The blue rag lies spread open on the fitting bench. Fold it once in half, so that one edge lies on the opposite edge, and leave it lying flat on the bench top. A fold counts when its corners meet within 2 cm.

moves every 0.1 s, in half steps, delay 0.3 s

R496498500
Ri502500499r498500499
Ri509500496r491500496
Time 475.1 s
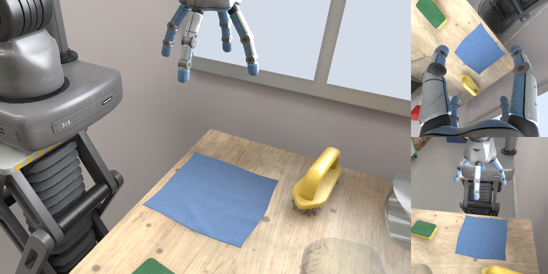C532 R504546376500600500546500589126t500427623i572500623m500572623r428500623e442473402

Ri512500494r488500494
Ri520500488r480500488
hold
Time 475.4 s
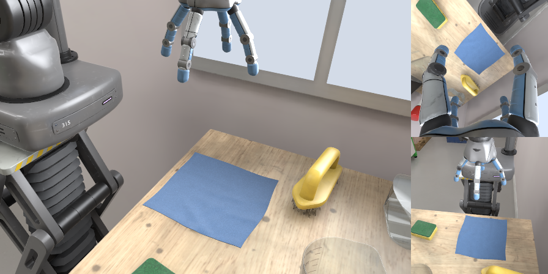C532 R504546376500600500546500589126t500427623i577500621m500572623r423500621e442473402

Ri512500491r488500491
hold
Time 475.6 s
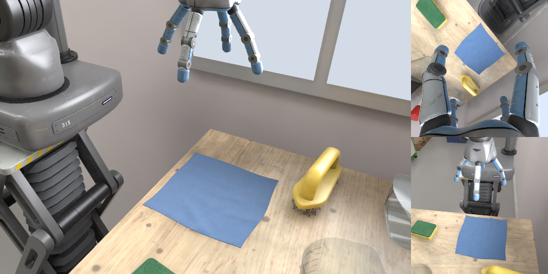C532 R504546376500600500546500589126t500427623i584500618m500572623r416500618e442473402

hold
R498500500500498500500t500501500m500499500
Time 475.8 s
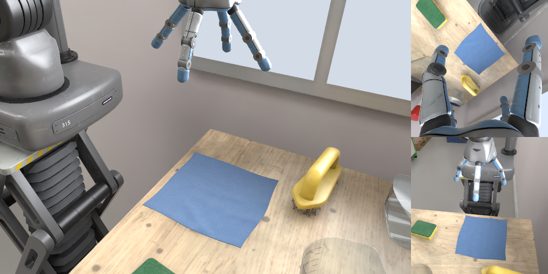C532 R504546376500600500546500589126t500427623i594500610m500572623r406500610e442473402

R497514510500488500500t500512500m500488500
R497530522500476500500
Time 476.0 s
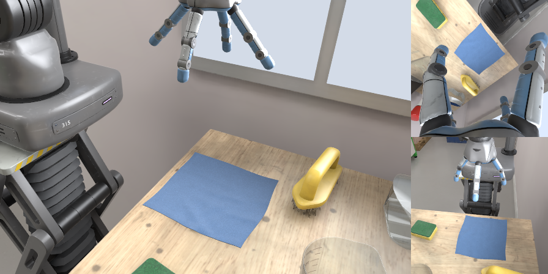C532 R504546376500600500546500589126t500427623i596500609m500572623r404500609e442473402

R496542530500470500500t500511499m500490499
R496548534500466500500t500507499m500490499
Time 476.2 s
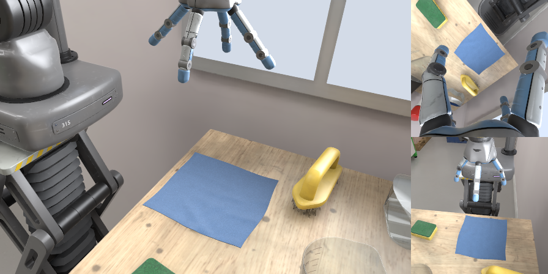C532 R504547377500600500542500591126t500430624i596500609m500569624r404500609e442473402

R496554536500466500500t500506500m500489500
R496558536502466500500t500505500m500488500
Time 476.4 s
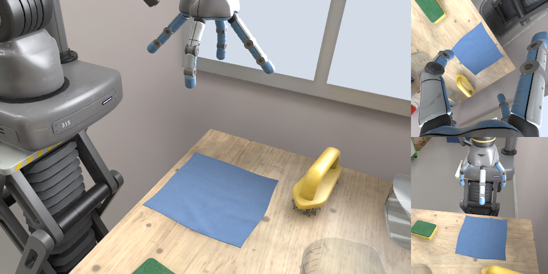C532 R504553381500600500529500596106t500440623i596500609m500560623r404500609e442473402

R494564536502464500500t500506500m500488500
R496570538500464498500t500507500m500488500
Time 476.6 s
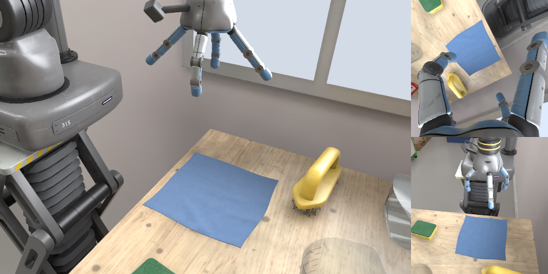C532 R504559385500600500517500599096t500444623i596500609m500553623r404500609e444473403

R496578538500468498500t500508500m500488500
R496584536500472500500t500508500m500488500
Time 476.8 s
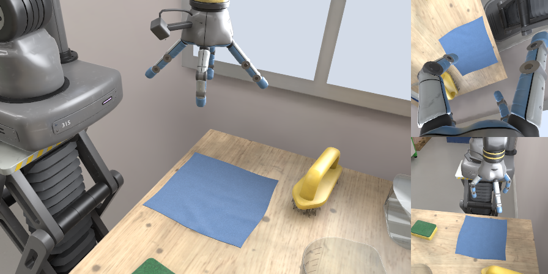C532 R504565388500600500506500600088t500446623i596500609m500548623r404500609e446474404

R496588530500474500500t500508500m500488500
R496590526502476498500t500507500m500489500
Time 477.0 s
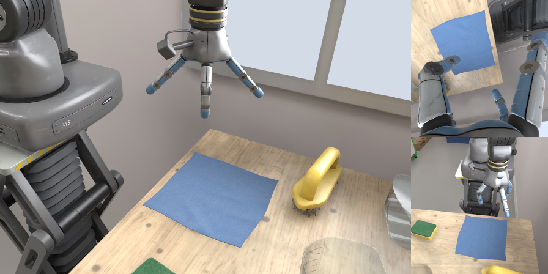C532 R504574393500600500494500600077t500451623i596500609m500541623r404500609e449476405

R497588520502482498500t500511500m500495500
R497582516500486500500t500512500m500496500
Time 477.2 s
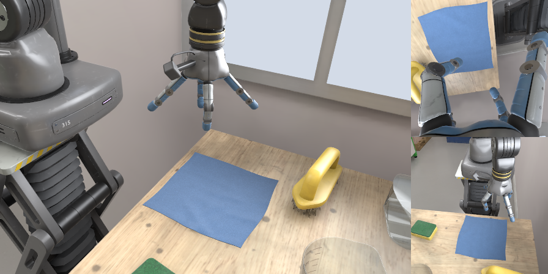C532 R504586397500600500482500598062t500457623i596500609m500533623r404500609e454479405

R497564512500490500500t500512500
R498546508500494498500t500502499m500492498
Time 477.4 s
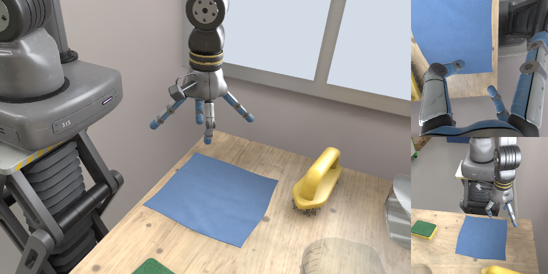C532 R504593399500600500477500597055t500461623i596500609m500529623r404500609e460483405

R496522504t500509497i498500502m500482494r502500502
Rt500504499i500500499m500495498r500500499
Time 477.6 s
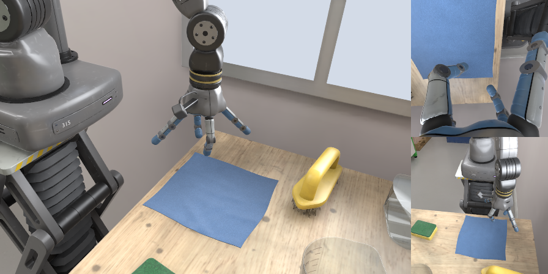C532 R504601400499600500473500596046t500469623i596500609m500528623r404500609e465488405

Rt500510498i498500502m500492497r502500502
Rt500499502i501500499m500510503r498500498
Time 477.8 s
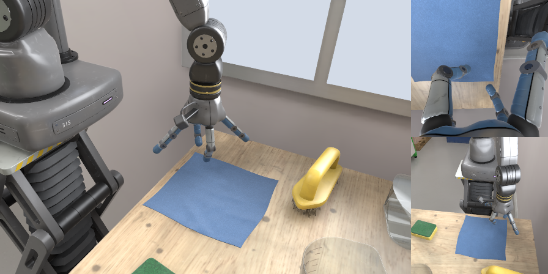C532 R504604401500600500472500596032t500473622i595500609m500518620r405500609e466489405

Ri503500497
R498498498i503500497r497500497
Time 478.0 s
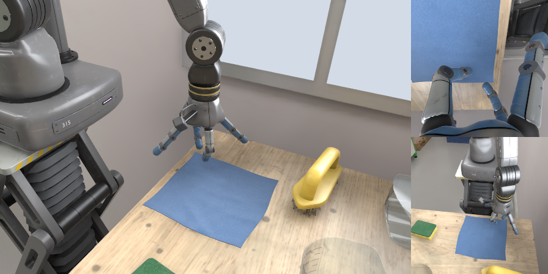C532 R504604401500600500472500596026t500477621i594500611m500517620r406500611e466489405

hold
R496496496i503500497
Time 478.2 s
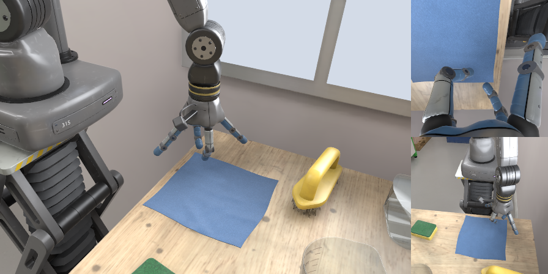C532 R504604401500600500472500596036t500475623i594500610m500524622r405500610e466489405

Rr498500498
hold
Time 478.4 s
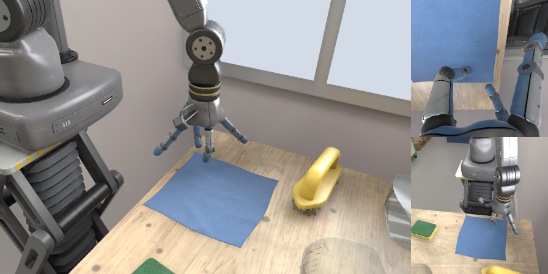C532 R504604400500600500472500596039t500474623i594500610m500526623r406500610e466489405

hold
hold
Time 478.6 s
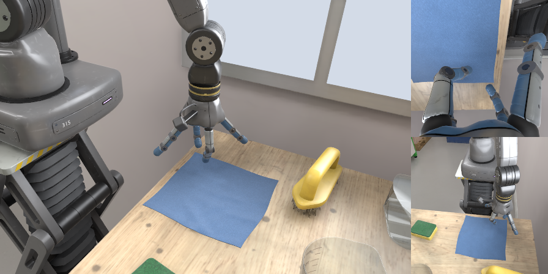C532 R504604400500600500472500596039t500474623i594500610m500526623r406500611e466489405

R496502502
R496506502
R496508502
R498506502
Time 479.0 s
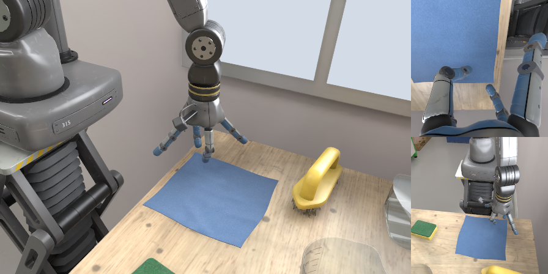C532 R504604400500600500472500596040t500474623i594500610m500526623r406500611e466489405

R498506502
R496506502
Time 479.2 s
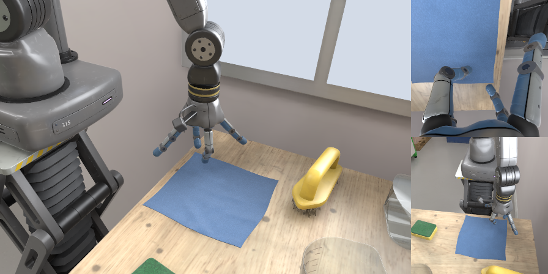C532 R503605400500600500472500596040t500474623i594500610m500526623r406500611e467490405

R496506502
R496506502
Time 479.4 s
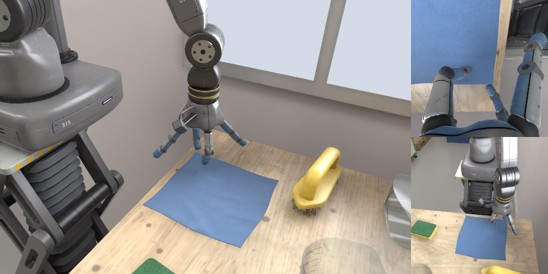C532 R503606401500600500472500596040t500474623i594500610m500526623r406500611e467490405

R498508500
R498508498
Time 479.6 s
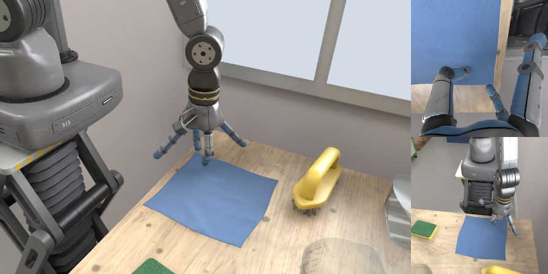C532 R503607401500600500472500596040t500474623i594500610m500526623r406500611e468491406

R498508498
R496510500
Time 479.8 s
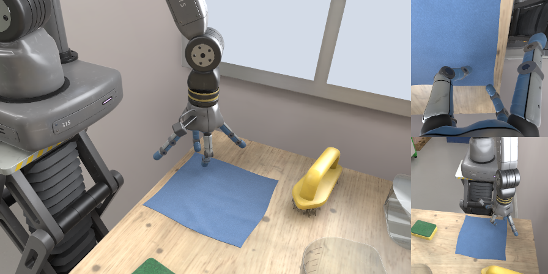C532 R503609401500600500472500596040t500474623i594500610m500526623r406500611e468492406

R496510500
R498508500
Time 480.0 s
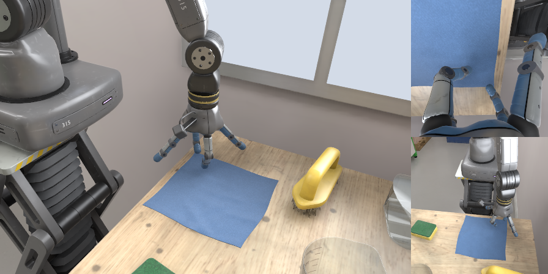C532 R503610401500600500472500596040t500474623i594500610m500526623r406500611e469492405

R498508498
R496498500
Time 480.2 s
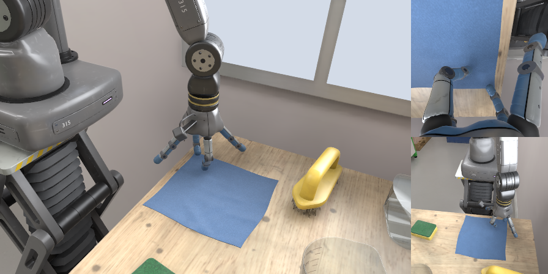C532 R503611401500600500472500596040t500474623i594500610m500526623r406500611e470493405

Rt500499500
Rt500499500
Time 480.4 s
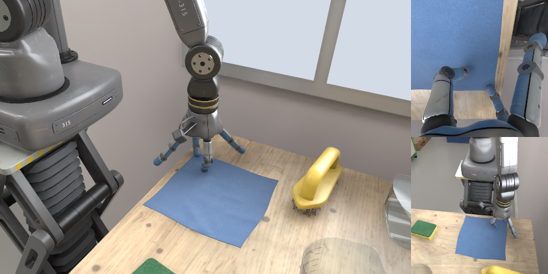C532 R503612401500600500472500596039t500474623i594500610m500527623r406500611e470494405

R498498498
hold
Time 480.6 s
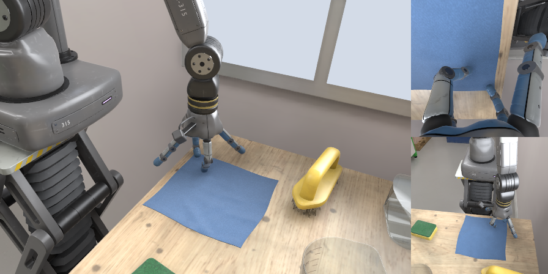C532 R503611401500600500472500596040t500474623i594500610m500527623r406500611e470494405

hold
Rt500503500i502500498m500497500
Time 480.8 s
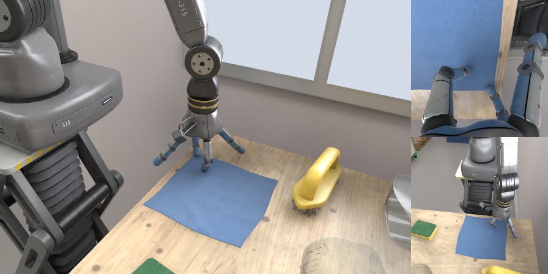C532 R503611401500600500472500596040t500473623i594500610m500527623r406500611e470494405

R498498496t500504500m500496500
R500500494t500504500
R500502494t500505500m500496500
R498502494t500504500m500496500
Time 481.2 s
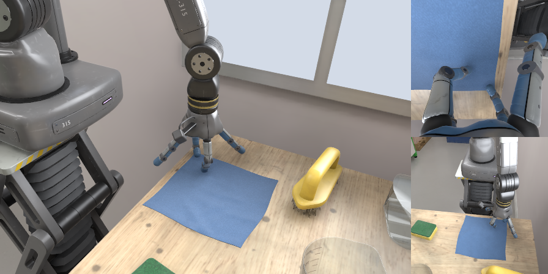C532 R503611401500600500472500596038t500475623i594500611m500526623r406500611e470494405

R498500492t500504501
R500502492t500504501m500496501
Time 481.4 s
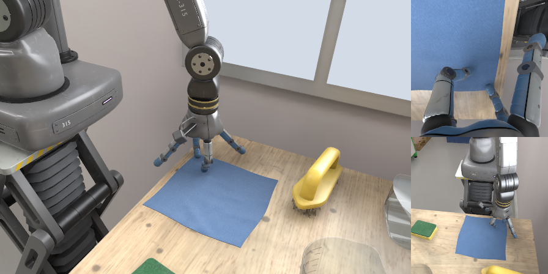C532 R503612401500600500472500596033t500477623i594500611m500523623r406500611e470494405

R500502492t500504501m500496501
R498502494t500504500
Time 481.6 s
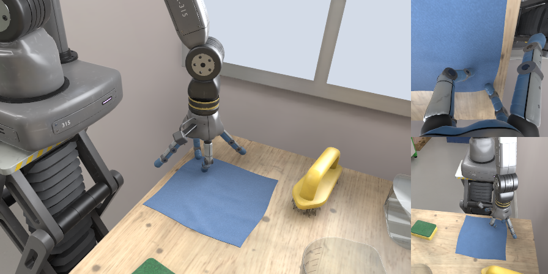C532 R504612400500600500472500596028t500480623i594500611m500521623r406500611e470494404

R498502494t500505500m500495500
R498502492t500505500m500495500
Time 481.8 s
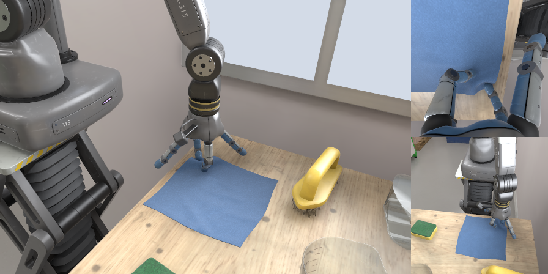C532 R504611399500600500472500596021t500484623i594500611m500519623r406500611e470494404

R498502492t500504500
R498502492t500504500m500496500
